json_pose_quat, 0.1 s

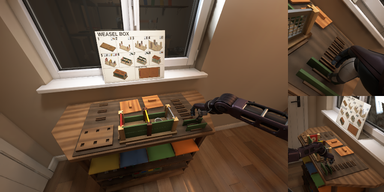R 455 -389 79, 0 0 -100, 100 -2 0, 22, tips 12 22 105, 20 56 106, 5 57 105, -8 34 55, -18 33 50. Base. Head -12 36. Camera 136 -22 510, 79 -17 -59, -21 -98 0
{"arm": {"position": [0.455, -0.389, 0.079], "rotation": [0.001, -0.715, -0.699, 0.001], "gripper": 0.022, "thumb": [0.012, 0.022, 0.105], "index": [0.020, 0.056, 0.106], "middle": [0.005, 0.057, 0.105], "ring": [-0.008, 0.034, 0.055], "little": [-0.018, 0.033, 0.050]}, "base": [0.000, 0.000, 0.000], "head": [-0.214, 0.630]}

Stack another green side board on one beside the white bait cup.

{"arm": {"position": [0.456, -0.389, 0.076], "thumb": [0.013, 0.022, 0.105], "ring": [-0.008, 0.033, 0.055]}}
